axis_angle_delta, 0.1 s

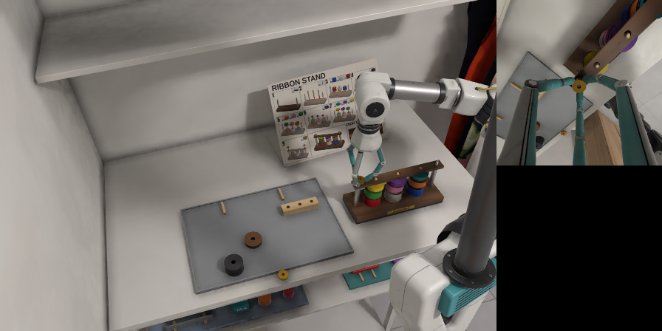R 473 -163 147, 0 -1 -100, -100 3 0, 22, tips 0 -17 198, 15 6 199, -16 11 199. Base. Camera -201 530 1133, 65 -31 -70, -49 -87 -7

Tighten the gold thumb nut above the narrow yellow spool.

position: -0.1 0.3 0.1; rotation: 0.01 0.00 -1.00 35.0; gripper: 0.8; thumb: 0.0 1.0 -0.3; index: -2.2 -0.4 -0.7; middle: 1.4 -1.1 -0.6
base: 0.0 0.0 0.0
